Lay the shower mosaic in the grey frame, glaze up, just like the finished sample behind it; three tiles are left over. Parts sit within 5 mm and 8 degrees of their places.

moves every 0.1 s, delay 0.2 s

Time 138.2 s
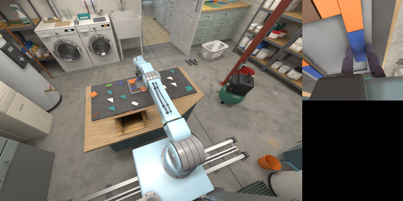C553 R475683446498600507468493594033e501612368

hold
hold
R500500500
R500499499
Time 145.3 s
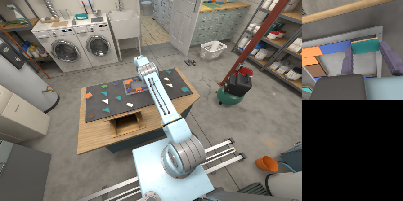C553 R474678449492597523594500533050e497597364

R501503502
hold
hold
hold
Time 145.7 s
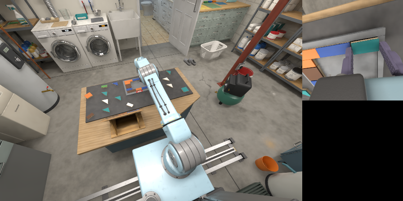C553 R475681449492597522594500533050e497599364

R500500500500500500514
R500500500500500500511
hold
hold
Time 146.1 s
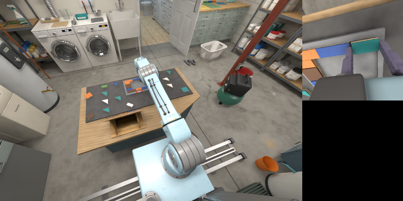C553 R475681449492597522594500533059e497599364

R499500500
R498499499
R498496498
R499490497
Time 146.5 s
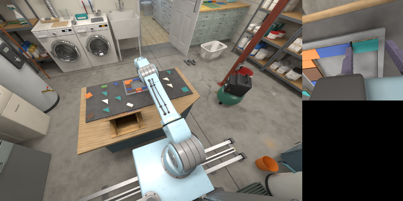C553 R474681449492597522594500533061e497599364

R500488492500496498500
R499491483500487496500
R496493474499478495500
R495495465499470493500
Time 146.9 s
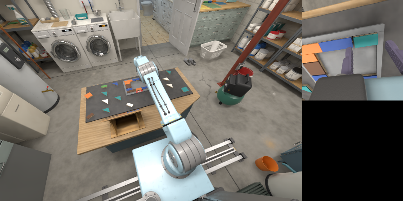C553 R474677445493597522591497541061e496591362

R495497458499464491500
R495498454499461491500
R495498454498460492500
R495499454498459492500
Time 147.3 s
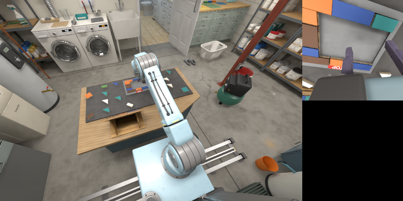C553 R472675428495598517558489581061e496576356

R494501454498460493500
R494502454497460494500
R495502454497460494500
R495502454497460495500
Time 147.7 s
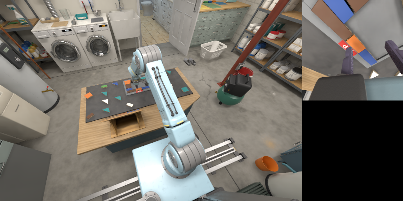C553 R469675407496599511498489599061e498565351

R494503453497459495500
R494504454496459496500
R494505456496461497500
R495505458497463497500e496493492
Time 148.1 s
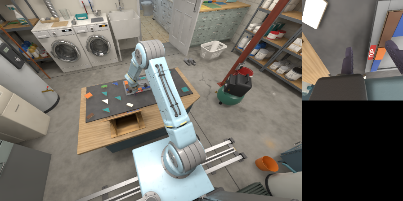C553 R466676387498600505439495579061e500559347

R496504465497469498500e495494493
R497503474497477499500e498497497
R499503485498486499500e500499499
hold
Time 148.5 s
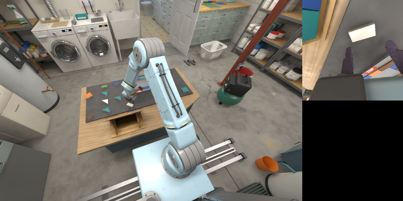C553 R465678371500600501409499542061e498556344

hold
R500500500
hold
R499503501
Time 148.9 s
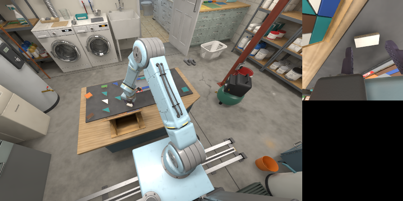C553 R464678369500600500407500538061e498556344

R498509502500500501500
R498513502
R499512501
R500508500
